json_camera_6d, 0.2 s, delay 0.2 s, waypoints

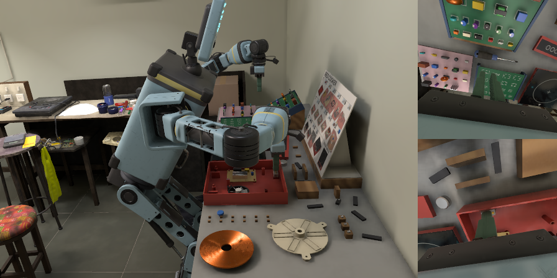R 251 105 1292, 7 89 45, -6 45 -89, 0. L 257 -258 1758, 6 92 39, -10 40 -91, 12. Base. Camera 673, -7 -92 -39
{"right": {"position": [0.251, 0.105, 1.292], "rotation": [0.996, -0.037, -0.081, -0.056, 0.452, -0.890], "gripper": 0.000}, "left": {"position": [0.257, -0.258, 1.758], "rotation": [0.993, -0.020, -0.116, -0.099, 0.398, -0.912], "gripper": 0.012}, "base": [0.000, 0.000, 0.000]}

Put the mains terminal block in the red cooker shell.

{"right": {"position": [0.253, 0.116, 1.298], "rotation": [0.996, -0.039, -0.082, -0.060, 0.404, -0.913], "gripper": 0.000}, "left": {"position": [0.258, -0.258, 1.758], "rotation": [0.993, -0.020, -0.116, -0.099, 0.398, -0.912], "gripper": 0.012}, "base": [0.000, 0.000, 0.000]}
